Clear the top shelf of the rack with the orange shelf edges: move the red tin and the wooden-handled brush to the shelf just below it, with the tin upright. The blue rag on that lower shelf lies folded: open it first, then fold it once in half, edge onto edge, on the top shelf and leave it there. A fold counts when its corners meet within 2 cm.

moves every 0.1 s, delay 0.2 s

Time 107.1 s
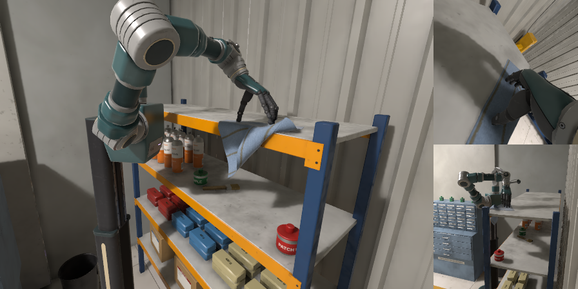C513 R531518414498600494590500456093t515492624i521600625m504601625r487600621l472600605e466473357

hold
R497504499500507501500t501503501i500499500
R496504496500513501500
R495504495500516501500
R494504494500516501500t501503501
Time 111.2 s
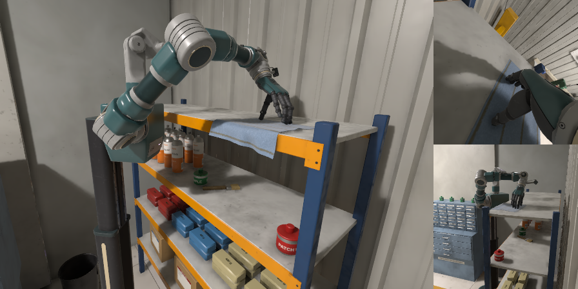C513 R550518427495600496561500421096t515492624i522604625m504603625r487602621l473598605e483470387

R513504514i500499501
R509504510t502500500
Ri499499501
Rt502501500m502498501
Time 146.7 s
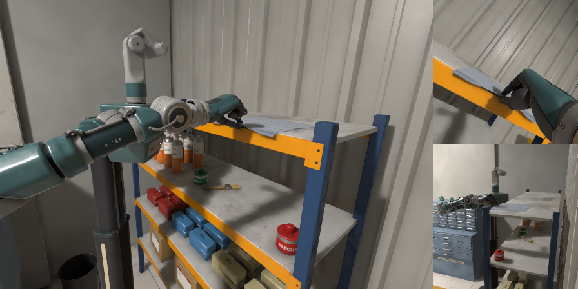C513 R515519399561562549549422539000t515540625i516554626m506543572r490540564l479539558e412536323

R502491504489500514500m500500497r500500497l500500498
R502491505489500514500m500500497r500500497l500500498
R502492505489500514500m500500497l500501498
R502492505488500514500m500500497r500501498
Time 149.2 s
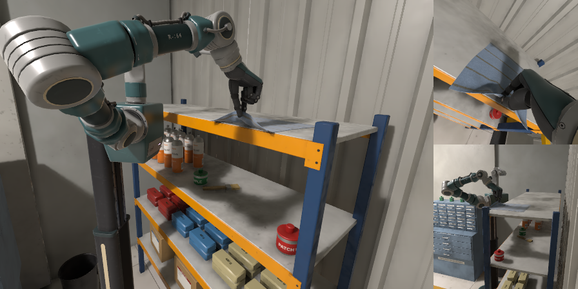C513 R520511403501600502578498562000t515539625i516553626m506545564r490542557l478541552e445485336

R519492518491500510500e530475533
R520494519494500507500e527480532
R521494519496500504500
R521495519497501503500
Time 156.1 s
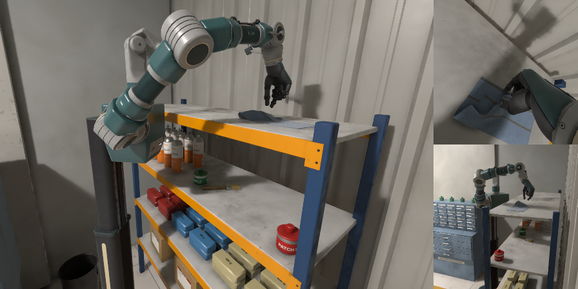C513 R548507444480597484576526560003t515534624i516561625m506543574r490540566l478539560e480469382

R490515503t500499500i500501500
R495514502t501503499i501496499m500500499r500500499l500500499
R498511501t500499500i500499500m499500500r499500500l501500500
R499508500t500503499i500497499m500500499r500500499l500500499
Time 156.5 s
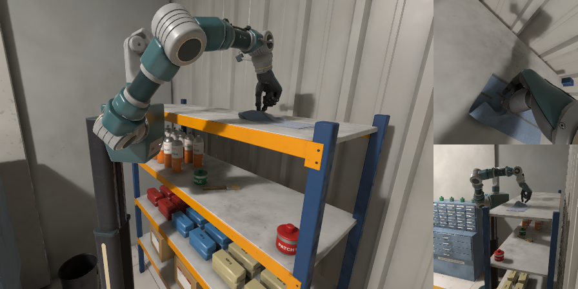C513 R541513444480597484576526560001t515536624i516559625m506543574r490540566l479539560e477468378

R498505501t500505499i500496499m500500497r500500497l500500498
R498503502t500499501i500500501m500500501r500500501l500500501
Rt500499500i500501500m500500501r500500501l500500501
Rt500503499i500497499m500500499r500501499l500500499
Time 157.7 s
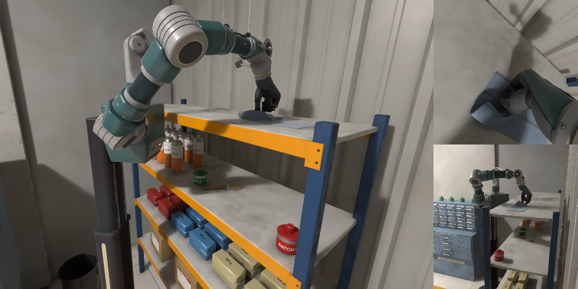C513 R541518445480597484576526560000t515537625i516555625m506543575r490540566l478539560e478469377

R499502509i499505501
R499502509i499505501
R498501508i499506502
hold
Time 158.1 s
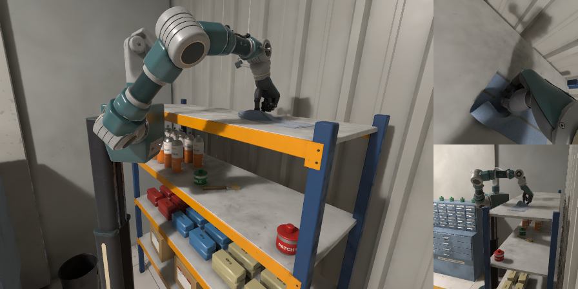C513 R541518448480597484576526560000t515537625i516555625m506543575r490540566l478539560e479469379

Ri499507502
R499502501
hold
R499497501500499500500t500497500i498509501
R499489501501496498500i498510501e497498498
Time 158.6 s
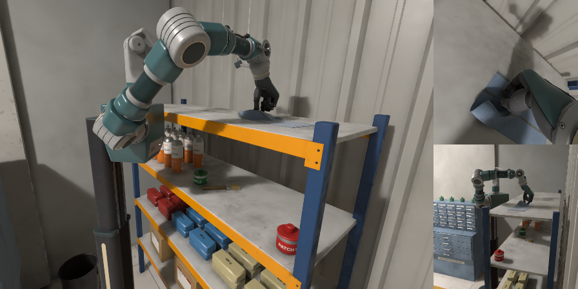C513 R541517450480597484576525560000t515537625i516556625m506543575r490540566l478539560e479469380

R498482500503493496500t500496500i498510500e495497495
R497480499503492496500t500496499i500502499
R497484498503490496500t500496500
R498490497503488497500t500495500i500499500
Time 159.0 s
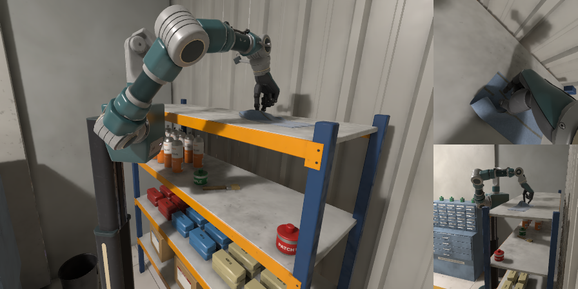C513 R541512450484598486572521566006t515533625i515566626m506544575r490540566l478539560e478468379

R499496495503487497500t500494500i500502500
R499499495503486498500t500495500i500504500
R498499494504486498500t500496500
R498499494504486498500t500495500i500505500
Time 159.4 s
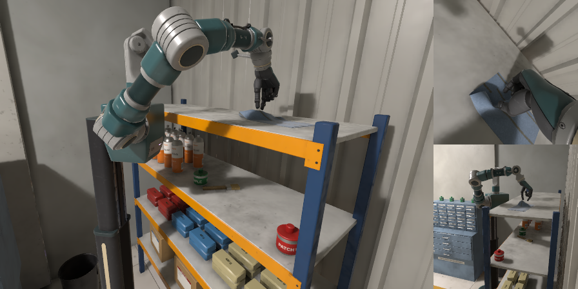C513 R541509447491599488560515578012t515528624i515566626m506544575r490540566l478539560e478471375

R498499494504485498500
R498499495503485498500t500495500i500505500e504512491
R498500494503486498500e504511492
R498500494504486498500t501494500i500506500e505513491
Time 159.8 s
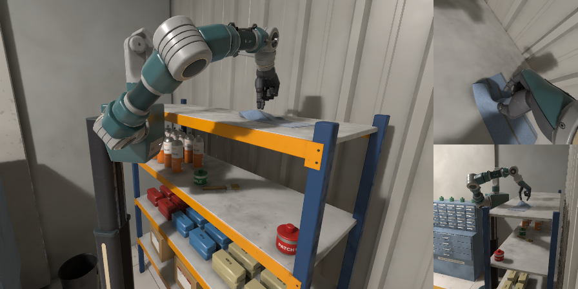C513 R541509444496600493542508590020t515523624i515571626m506544575r490540566l478539560e480477369

R498500494504485499500t501496500i500503500e507515493
R499501494504485499500t500494500i499506500e508514495
R499506495503487500500t500497500i500503500
R499512497502491500500t500496500i500504500
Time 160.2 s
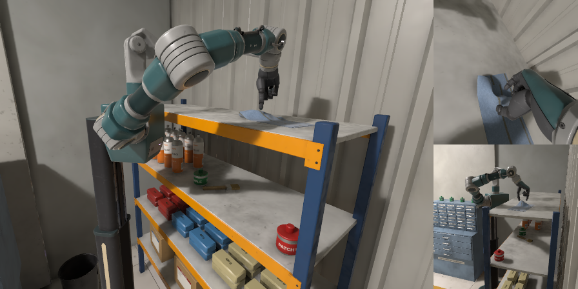C513 R541509441500600498522502598028t515517624i515576626m506543575r490540566l478539560e482482365

R498516499501495500500
R498517500i500502500
R499515501500499500500
R499511502t500499500
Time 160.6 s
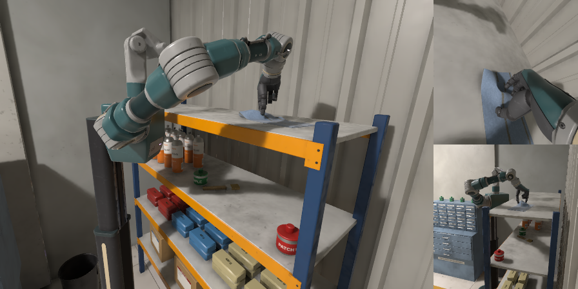C513 R541515440500600501510499599034t515513624i515581626m506543575r490540566l478539560e484488362

R499507502
hold
hold
hold
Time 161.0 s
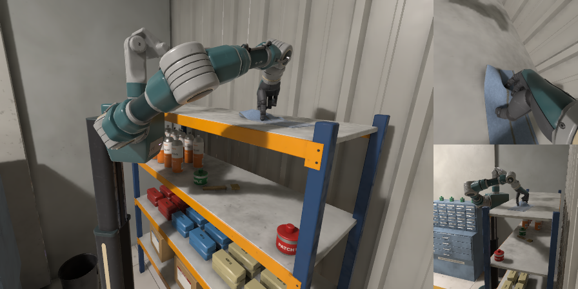C513 R541518440500600501510499600035t515513624i515581626m506543575r490540566l478539560e485490361

R499502503t500497500i500503500
R499502504t500496500
R499502504t500494500i500506499
R499502504
R499502504t501492500i500508499
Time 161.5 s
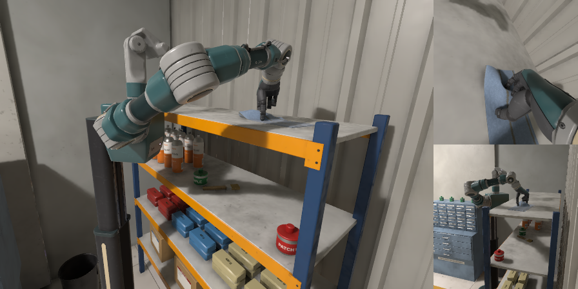C513 R541518440500600501510499600038t515510624i515584625m506543575r490540566l478539560e485490362

R500502504t501494500i500503500
R500502504t501491500i500503501
R499502504t500494500i500500501
R499502504t500492499i500503500
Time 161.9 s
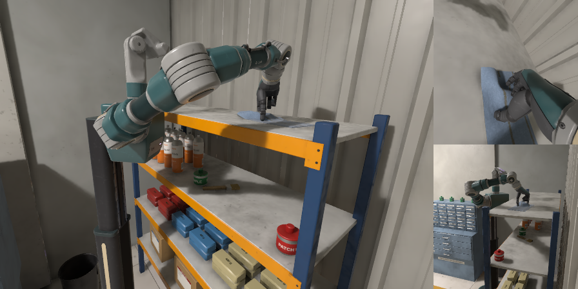C513 R541518442500600500510500600047t515504624i515590625m506543575r490540566l478539560e485490363

R499502504i500505500e500498502
R499502504t500493499i500508499
R499502505t500495500i500507500
R499502505t500494500i501509499
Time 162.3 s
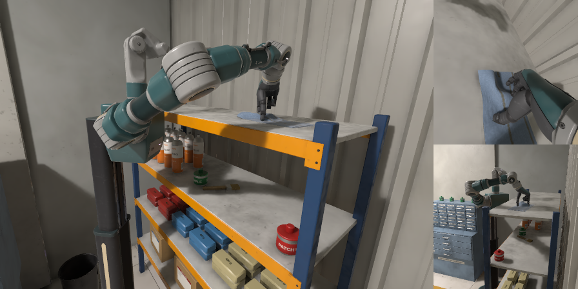C513 R542518442500600501510499600056t515497624i515592625m506543575r490540566l478539560e485489363

R499501505t500496500
R499502505t500494499i501508499
R499502504t500495499i500507499
R499501504t500495499i500506498
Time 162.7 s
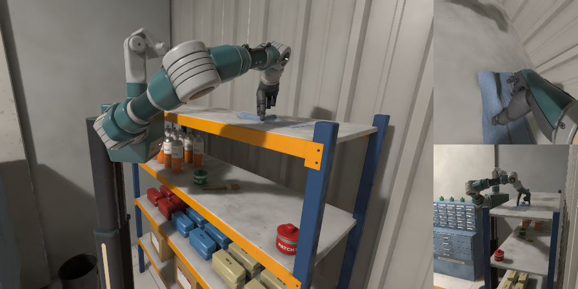C513 R542518444500600501510499600065t515492624i516601625m506543575r490540566l478539560e486489364

R499501504499500500500t500496498i500504498
R499501504t500496498i500504498
R499501504t500496498i500506497
R499501505t500499500i500507497
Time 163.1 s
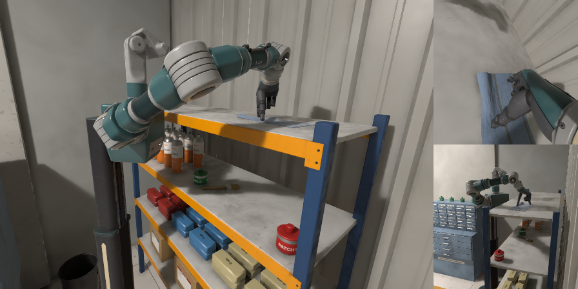C513 R542518445500600500510500600071t515487622i515604624m506543575r490540566l478539560e486488365

R499501505t500502501i500507497
R499501504
Rt500502501
hold
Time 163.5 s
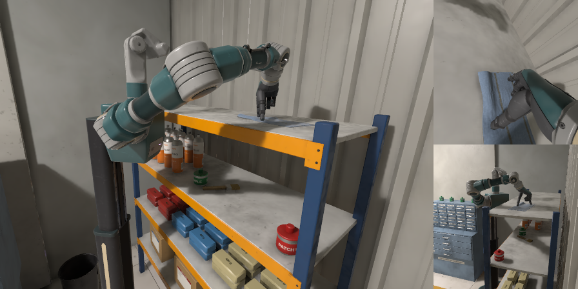C513 R542519446500600500510500600073t515487622i515607623m506543575r490540566l478539560e487488366

Rt500501501
R499499502
R499489501500501500500i500503498
R497478499t500503501i500500501
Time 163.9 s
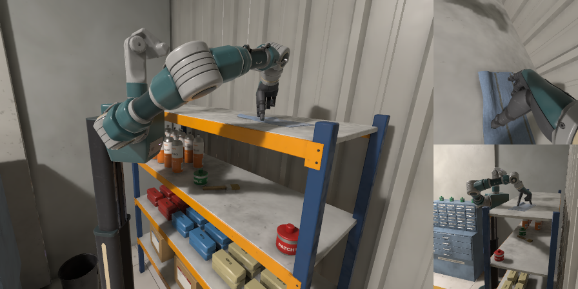C513 R542518446500600500510500600073t515487623i515607623m506543575r490540566l478539560e487488366

R493469494501505500500t500501501i500499501e490488497
R489465487503509499500t500502501i500497501e483486489
R484467478504513499500i500497501e475489478
R481470472505516499500t500503501i500496502e469493472
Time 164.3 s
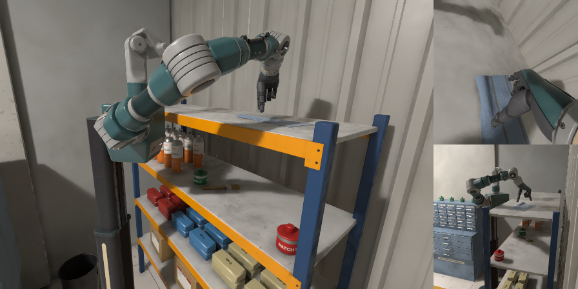C513 R541509444500600501515499599071t515489623i515606623m506543575r490540566l478539560e485485366

R480472470506518498500e466495470
R480473471506518498500t500503500i500496501e465496472
R480473473505517498500t500504501i500495501m500500499r500500499l501500499
R481475474504517498500t500502500i500501500r500500499
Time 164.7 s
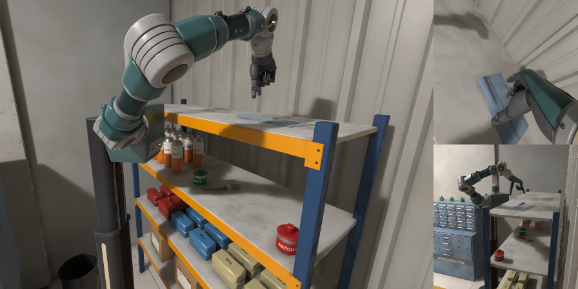C513 R532495430504599510541489591064t515492624i515600626m506543575r490540566l478539560e468481352

R485479479503514498500t500503501i500502500
R489485485502510498500t500507501i500499500m500500497r500500498l500500498
R494493494501505499500t500499500i500503499m500500501r500500501l500500501
Rt500503500i500499500m500500499r500501500l500501500
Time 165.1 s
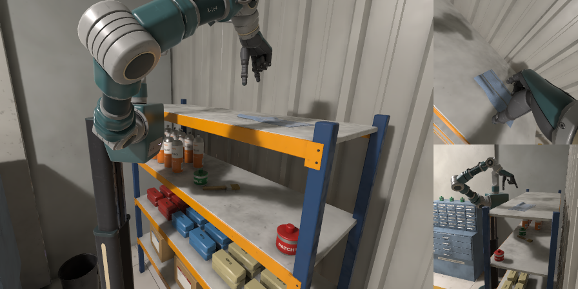C513 R526486420510599514558483580059t515497625i515597626m506544573r490540565l479539559e457480345

R499500502t500496499i500503499m500500502r500500502l500500501
hold
R498499502
hold
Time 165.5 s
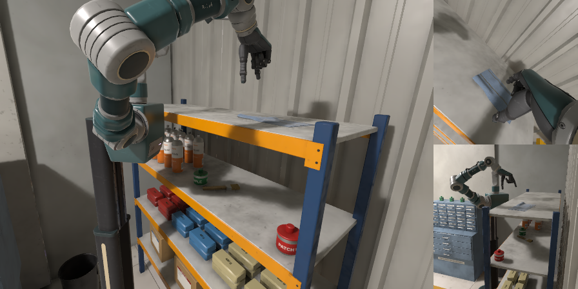C513 R526486420510599514559483579058t515497625i515598626m506543573r490540566l479539559e457480344

hold
hold
hold
hold
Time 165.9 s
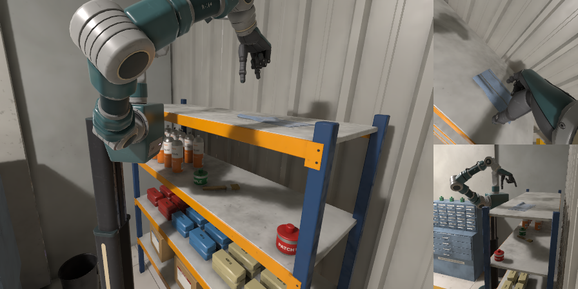C513 R526485420510599514559483579061t515495625i515599626m506543574r490540566l479539559e457480344

hold
hold
hold
hold
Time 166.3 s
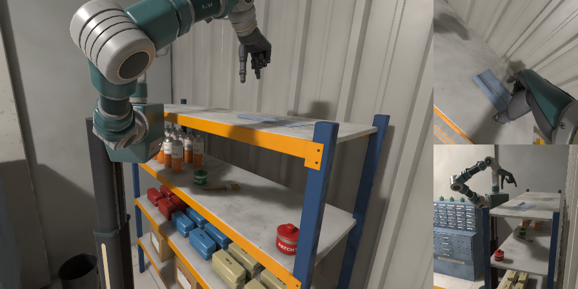C513 R526486420510599514559483579061t515495625i515599626m506543574r490540566l479539559e457480344

hold
hold
hold
hold
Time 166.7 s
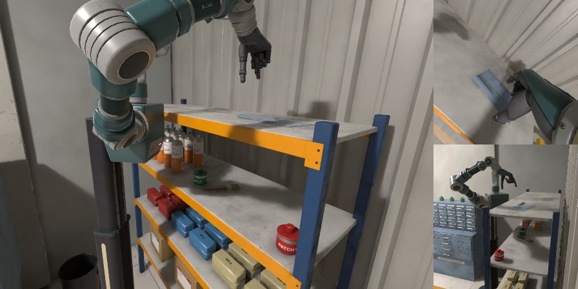C513 R526486420510599514559483579061t515495625i515599626m506543574r490540566l479539559e457480344

done
